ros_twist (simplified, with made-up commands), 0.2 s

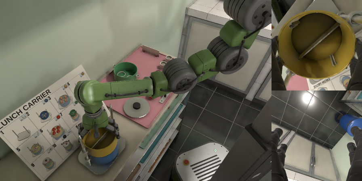R 408 -398 201, 0 0 -100, 42 91 0, 126, tips 18 -74 147, 18 74 147, -18 74 147, -18 -74 147. L 140 681 130, 0 0 -100, 20 98 0, 126, tips 18 74 146, 18 -74 146, -18 -74 146, -18 74 146. Base. Camera -332 711 859, 64 -26 -72, -37 -93 0

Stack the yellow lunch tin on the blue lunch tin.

right_twist: {linear: {x: 0.000, y: 0.000, z: 0.000}, angular: {x: 0.00, y: 0.00, z: 0.00}}
right_gripper: {position: 0.126}
right_thumb: {thumb_x: 0.000, thumb_y: 0.000, thumb_z: 0.000}
right_index: {index_x: 0.000, index_y: 0.000, index_z: 0.000}
right_middle: {middle_x: 0.000, middle_y: 0.000, middle_z: 0.000}
right_ring: {ring_x: 0.000, ring_y: 0.000, ring_z: 0.000}
left_twist: {linear: {x: -0.002, y: -0.001, z: -0.002}, angular: {x: 0.00, y: 0.00, z: 0.00}}
left_gripper: {position: 0.126}
left_thumb: {thumb_x: -0.001, thumb_y: 0.119, thumb_z: -0.029}
left_index: {index_x: -0.005, index_y: -0.184, index_z: -0.033}
left_middle: {middle_x: -0.005, middle_y: -0.185, middle_z: -0.033}
left_ring: {ring_x: -0.005, ring_y: 0.211, ring_z: -0.035}
cmd_vel: {linear: {x: 0.000, y: 0.000}, angular: {z: 0.00}}
